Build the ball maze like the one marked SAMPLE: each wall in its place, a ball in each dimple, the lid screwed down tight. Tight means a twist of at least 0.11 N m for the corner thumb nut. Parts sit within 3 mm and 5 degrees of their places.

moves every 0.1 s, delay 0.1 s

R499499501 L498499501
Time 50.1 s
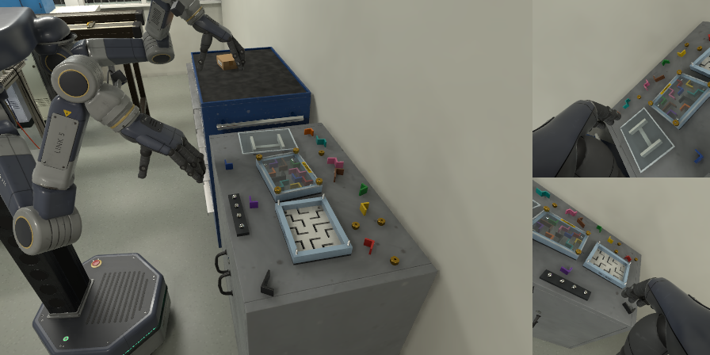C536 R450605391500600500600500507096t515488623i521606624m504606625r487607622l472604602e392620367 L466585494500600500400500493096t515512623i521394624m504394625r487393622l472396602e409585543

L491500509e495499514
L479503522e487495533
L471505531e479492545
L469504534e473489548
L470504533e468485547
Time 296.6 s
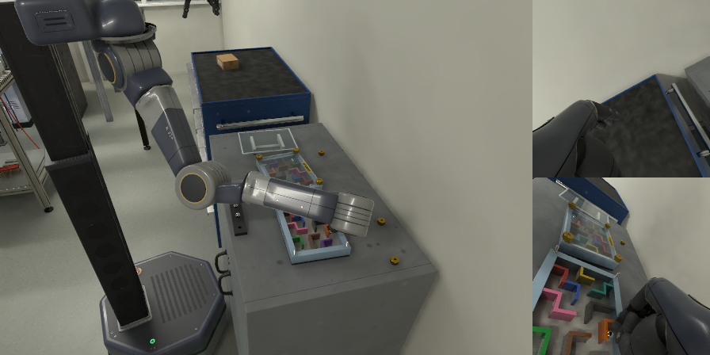C536 R540652400502598521518479596000t521544580i517548624m506543575r490540566l478539560e467610387 L442567580500600500410500456096t515512623i521394624m504394625r487393622l472396602e357559593

R498504499
R499503499
R500502497
R501500493
R501500492
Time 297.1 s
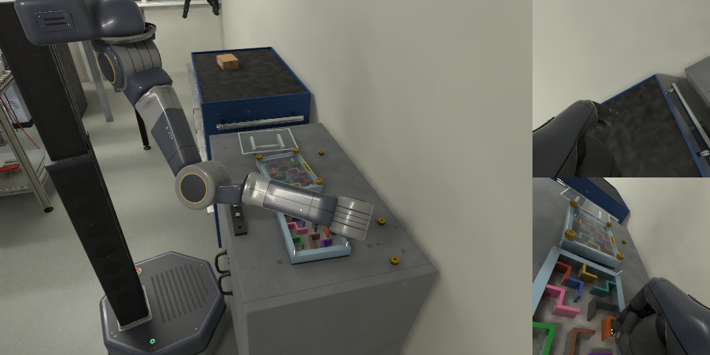C536 R540654399502598521518479596000t521544580i517548624m506543575r490540566l478539560e467609387 L441567580500600500410500456096t515512623i521394624m504394625r487393622l472396602e357559593

R500501492
hold
hold
hold
R499501497
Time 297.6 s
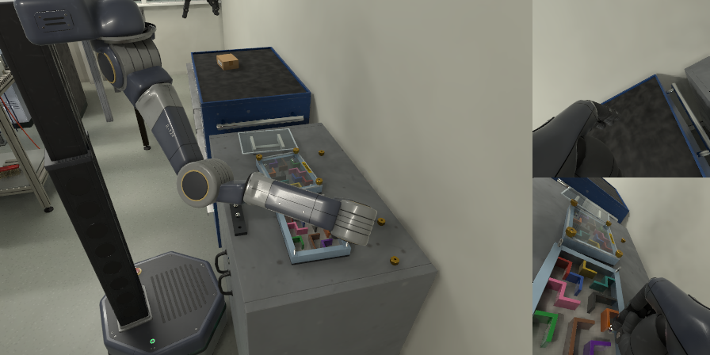C536 R541653397502598521518479596000t521544580i517548625m506543575r490540566l478539560e468608386 L441567580500600500410500456096t515512623i521394624m504394625r487393622l472396602e357559593

R500501494
R500501493
R500500493
R500498494
R499495499
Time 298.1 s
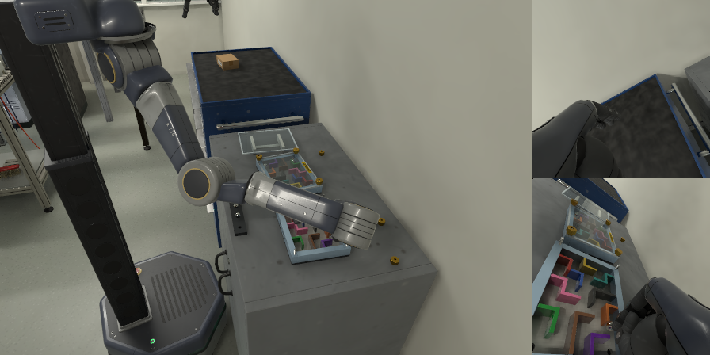C536 R541653394502598521518479596000t521544580i517547624m506543575r490540566l478539560e470606385 L441567580500600500410500456096t515512623i521394624m504394625r487393622l472396602e357559593

R497496512e492507500
R494499522e488514504
R495499517e492510505
Re498503503
hold
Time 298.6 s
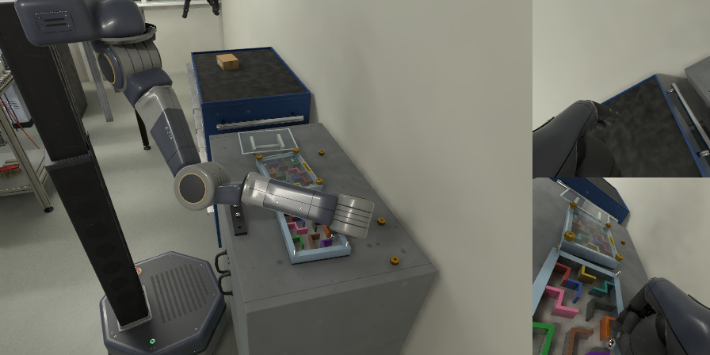C536 R540652400502598520518479596000t521544580i517547624m506543575r490540566l478539560e466610386 L441567580500600500410500456096t515512623i521394624m504394625r487393622l472396602e357559593

R499500500
R499500500
R499503499
R499507499
R499508499
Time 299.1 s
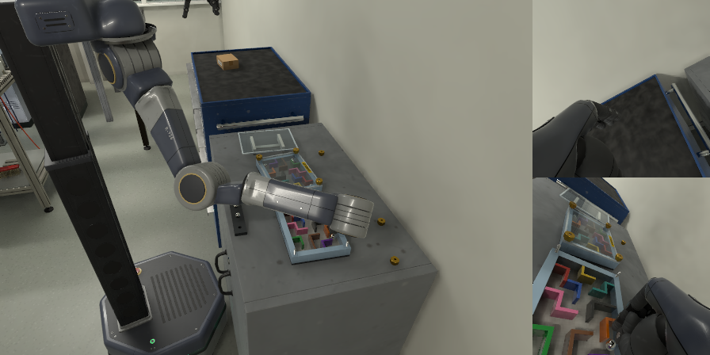C536 R540653400502598521518479596000t521544580i517547624m506543575r490540566l478539560e466610387 L442567580500600500410500456096t515512623i521394624m504394625r487393622l472396602e357559593

R499508498
R499505498
hold
R498499500
hold
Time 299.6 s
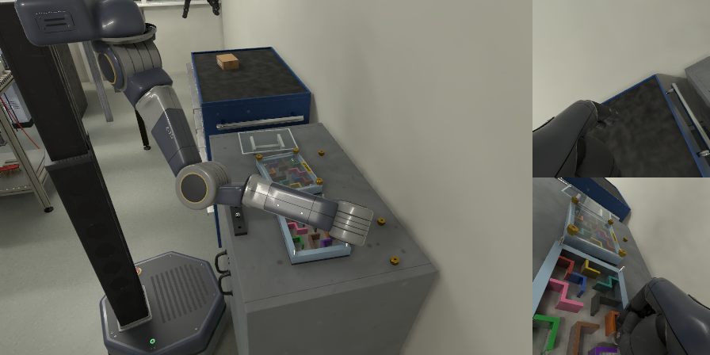C536 R540656399502598521518479596000t521544580i517547624m506543575r490540566l478539560e467610387 L442567580500600500410500456096t515512623i521394624m504394625r487393622l472396602e357559593

hold
R499499498
R500499496
R500498495
R500498496
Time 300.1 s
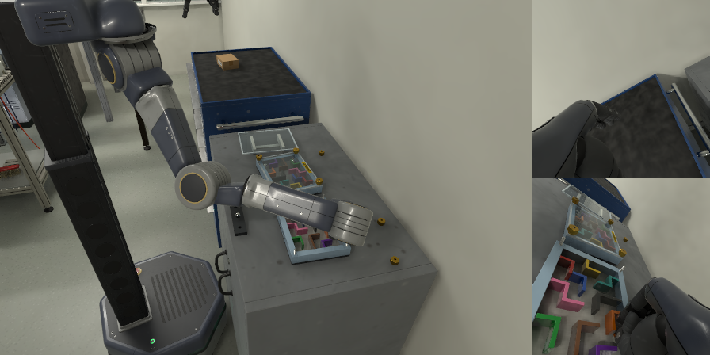C536 R540656398502598521518479596000t521544580i517547624m506543575r490540566l478539560e467610387 L441567580500600500410500456096t515512623i521394624m504394625r487393622l472396602e357559593

R500498496
R500499496
R499499495
R499499495
R500499495
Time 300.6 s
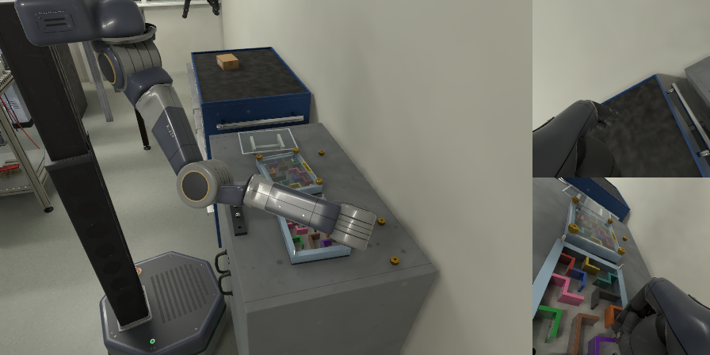C536 R541656396502598521518479596000t521544580i517547624m506543575r490540566l478539560e468608386 L441567580500600500410500456096t515512623i521394624m504394625r487393622l472396602e357559593

R500499496
hold
hold
hold
hold
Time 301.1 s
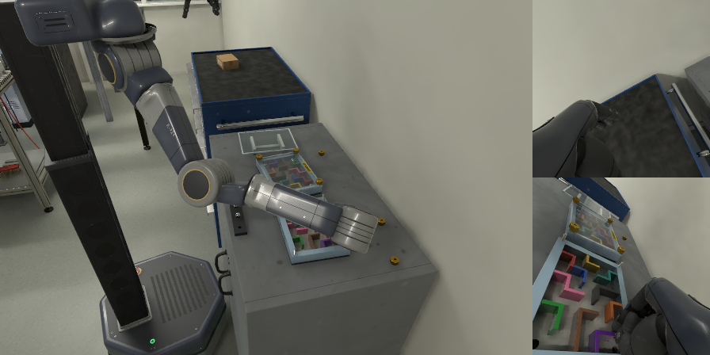C536 R541655395502598521518479596000t521544580i517547624m506543575r490540566l478539560e469607385 L441567580500600500410500456096t515512623i521394624m504394625r487393622l472396602e357559593

R500500498
R500500496
R501500495
R500500496
R500499496
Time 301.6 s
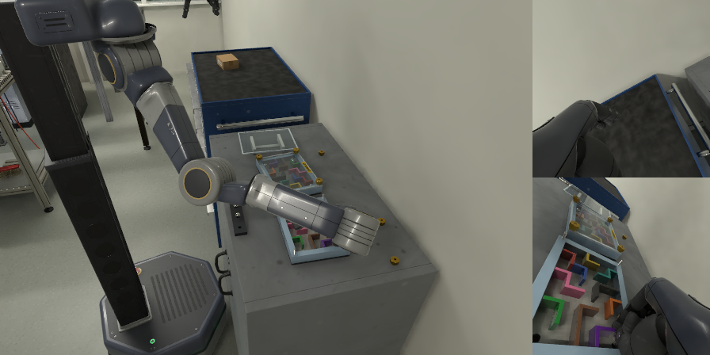C536 R541656393502598521518479596000t521544580i517547624m506543575r490540566l478539560e470606385 L441567580500600500410500456096t515512623i521394624m504394625r487393622l472396602e357559593

R500499496
R500499498
hold
hold
R499498501
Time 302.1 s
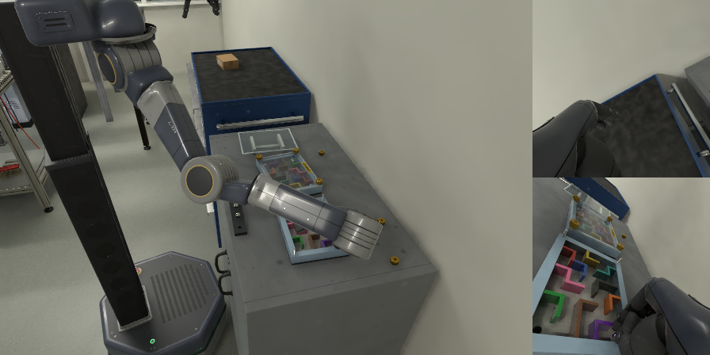C536 R542656392502598521518479596000t521544580i517547624m506543575r490540566l478539560e471604385 L441567580500600500410500456096t515512623i521394624m504394625r487393622l472396602e357559593

R499496502
R498489502
R498483502499501500500
R494482505494504501500
R490483510489508502500
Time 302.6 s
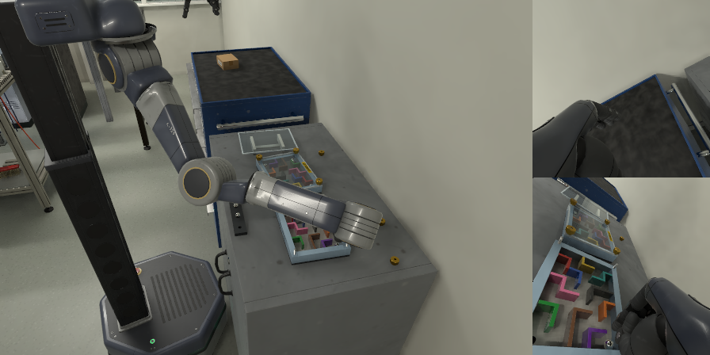C536 R542651393502598519520481596000t521544580i517547624m506543575r490540566l478539560e470605384 L442567580500600500410500456096t515512623i521394624m504394625r487393622l472396602e357559593

R488484513487509502500
R488485511488509502500e483511500
R493490507493506501500
hold
hold
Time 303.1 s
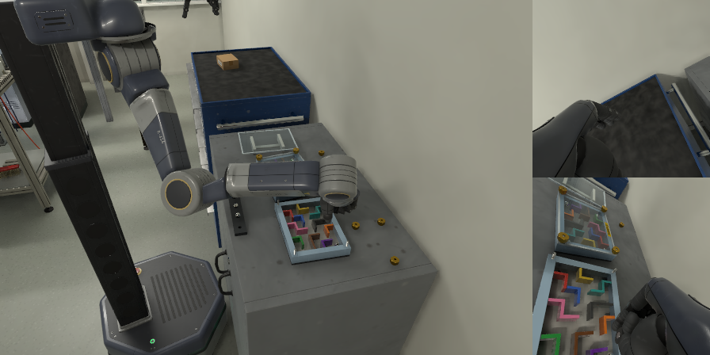C536 R537644397501600500533500594000t521544580i517547624m506543575r490540566l478539560e460613385 L441567580500600500410500456096t515512623i521394624m504394625r487393622l472396602e357559593

hold
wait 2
Rt500500502i499503501
Rt500499515i498518504
Rt497483537i497538504
Rt495455540i499543500
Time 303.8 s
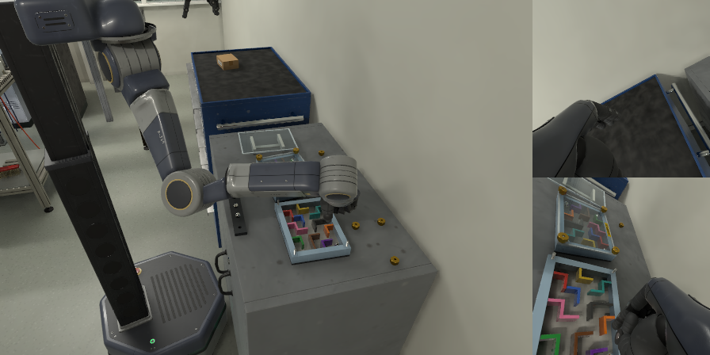C536 R537644397501600500533500594000t521544585i516553626m506543575r490540566l478539560e460613385 L441567580500600500410500456096t515512623i521394624m504394625r487393622l472396602e357559593

Rt495449526i500539495
Rt498462507l501500500
Rt499482498
hold
Ri500501500
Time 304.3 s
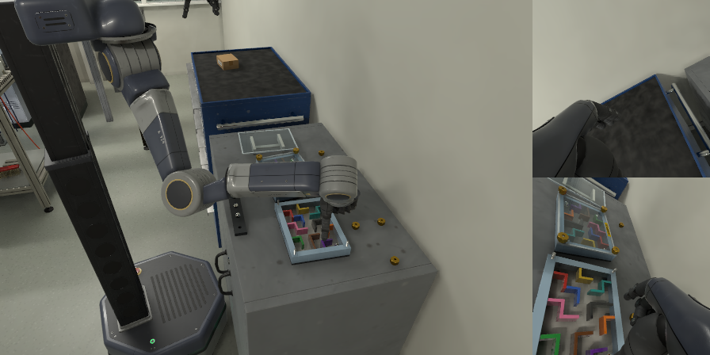C536 R537644397501600500533500594069t515490624i515605624m506543575r490540566l479539560e460613385 L441567580500600500410500456096t515512623i521394624m504394625r487393622l472396602e357559593

hold
hold
R485500504500507500500t500506502i500494502
R471500508500514501500t500515501i500484500
R466500509500516500500t500515500i500484498
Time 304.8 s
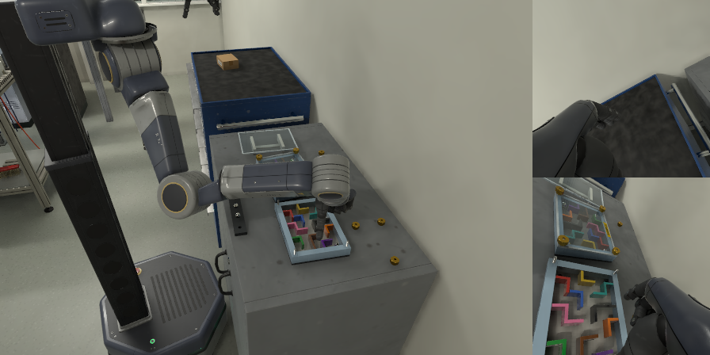C536 R531644399500600500543500590061t515494625i515598626m506543575r490540566l479539560e453618387 L442567580500600500410500456096t515512623i521394624m504394625r487393622l472396602e357559593

R466500510500516500500t500510498i500489494
R467500510500517500500t500507493i501488483
R468500510500517501500t500510487i501489486
R469500510500516501500t500510485i501490490
R469500511500516500500t501511489i501490498e477516543
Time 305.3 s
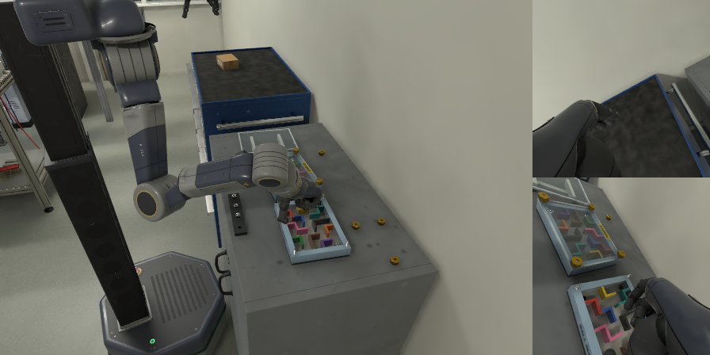C536 R515644404500600500567500574033t516512615i516577609m506543575r490540566l479539560e438629399 L441567580500600500410500456096t515512623i521394624m504394625r487393622l472396602e357559593

R469500510500516500500t501511494i501490499e481514550
R470501509500516501500t501509498i500495500e483509550
R469501509500516501500i500499500
R469500509500516501500t500501499i501496498m500500498r500500498l500500499
R468499509500516501500t500497500i500498500m500500499r500501500
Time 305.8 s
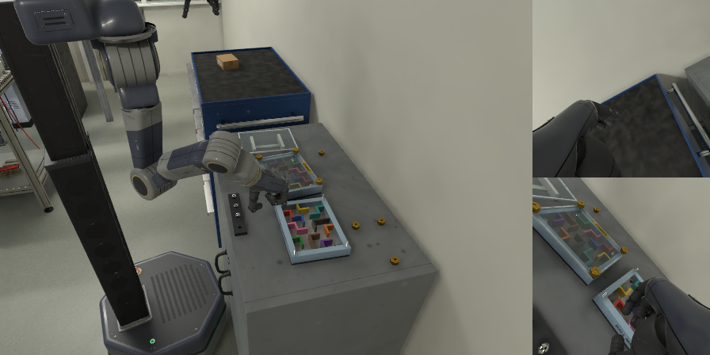C536 R497645410500600500588500547015t517525606i517567607m506543574r490540566l479539560e424635431 L441567580500600500410500456096t515512623i521394624m504394625r487393622l472396602e357559593

R468501508500516500500t500502500m500500501e475492548
R469507508500515500500m500500501r500500501e472486551
R472514508499514501500t501504500e473480552
R480520506500511501500t501504499i501494498m500500499r500500499e480479544
R488523503500506500500t501509496i502489495m500500497r500500497l501501498e487483530
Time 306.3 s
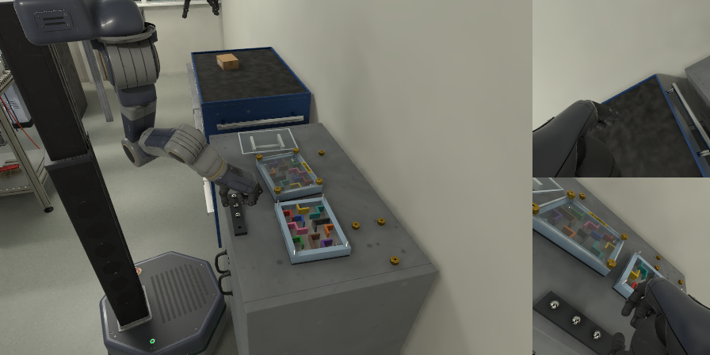C536 R482650415500600500598500522011t517528606i518565608m506543574r490540566l478539559e410627459 L441567580500600500410500456096t515512623i521394624m504394625r487393622l472396602e357559593

R495522500t500501499i500498499m500501500r500500499l501500500e492489517
R499518499t500498501i499505502r500500501l500500501e496494508
R500510499m500500502
hold
hold
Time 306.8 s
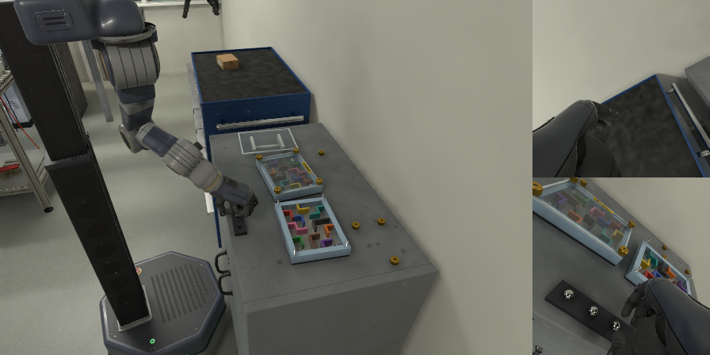C536 R480658415500600500598500520011t518529606i517565608m506543574r490540566l478539559e408623464 L441567580500600500410500456096t515512623i521394624m504394625r487393622l472396602e357559593

hold
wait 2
R500500498
hold
R500501498
hold
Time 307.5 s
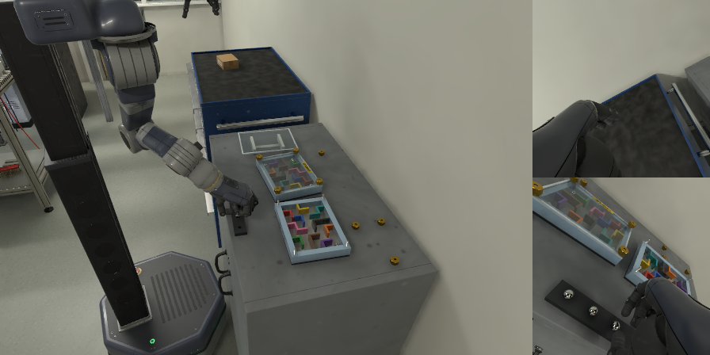C536 R480657415500600500598500520011t518528606i517566608m506543574r490540566l478539560e408624463 L441567580500600500410500456096t515512623i521394624m504394625r487393622l472396602e357559593

hold
R499503499
R499505499
R499507499
R499507499
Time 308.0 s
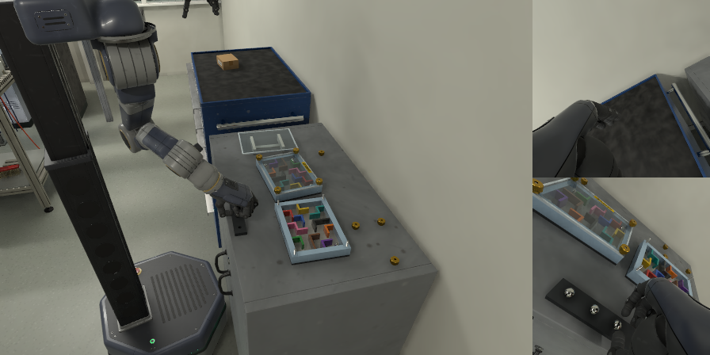C536 R480659415500600500598500520011t518528606i517566608m506543574r490540566l478539560e408623464 L441567580500600500410500456096t515512623i521394624m504394625r487393622l472396602e357559593

hold
hold
hold
R499501499501500501500
R499502499t500504500i501496500
Rt500505500i501495500
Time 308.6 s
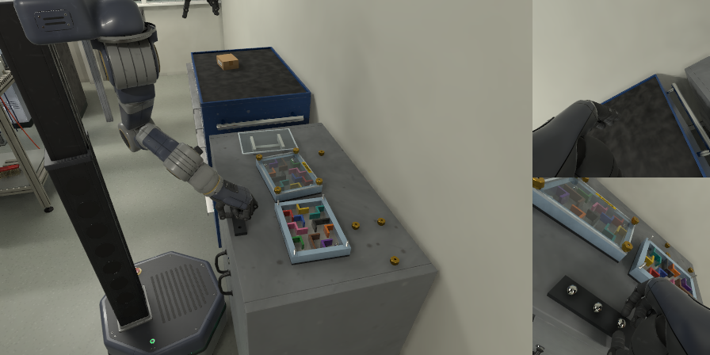C536 R480661415500600500598500520011t518528606i517566608m506543574r490540566l478539560e408623464 L441567580500600500410500456096t515512623i521394624m504394625r487393622l472396602e357559593

Ri501495500
Ri500495500
Rt500501500i500495500
R499500499i499500500
Rt500500499i500499499r500500499
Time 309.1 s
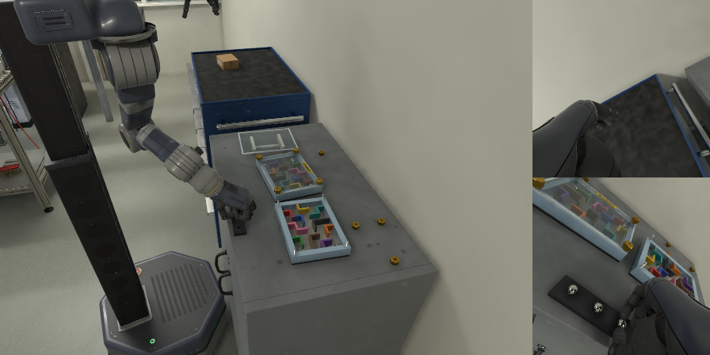C536 R480661415499600500598501520003t518533606i518559608m506543574r490540566l478539560e408623464 L441567580500600500410500456096t515512623i521394624m504394625r487393622l472396602e357559593

Rt501502498i501497498m500500497r500500497l501500497
hold
Rt500503499i501496498m500500497r500500497
Ri500496499m500500497r500500497l501500498
Rm500500497l501500498
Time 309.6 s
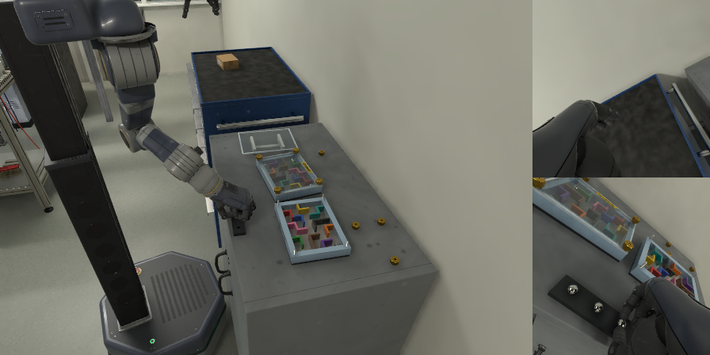C536 R480661415499600500598501520002t518534605i519558608m506543571r490540563l479539557e408623464 L441567580500600500410500456096t515512623i521394624m504394625r487393622l472396602e357559593

Rt500503499m500500497r500500497l500500498
Ri501496498m500500497l500501498
R500497499
R500495500m500501498r500501498l500501498
R499496500
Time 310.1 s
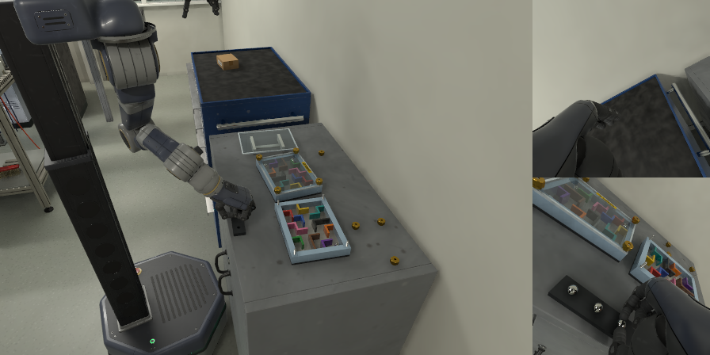C536 R480661415499600500598501520002t518534606i519558608m506543566r490540559l479540554e408623464 L441567580500600500410500456096t515512623i521394624m504394625r487393622l472396602e357559593

R499498499
Rm500500499r500501499l500501500
hold
hold
R500497498
R499494498
